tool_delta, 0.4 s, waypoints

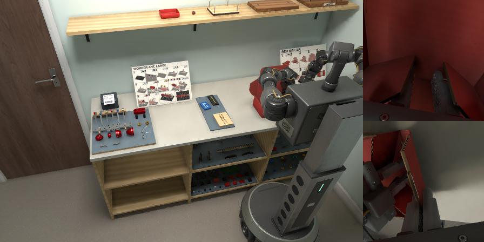R 859 1125 1572, -31 93 -22, 91 35 21, 2. L 780 1220 1552, 23 97 5, -22 0 98, 25. Base. Camera 2037, 0 66 75, 100 0 0

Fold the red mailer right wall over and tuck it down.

R500492497500500500498 L502500508500499500500 B500500500
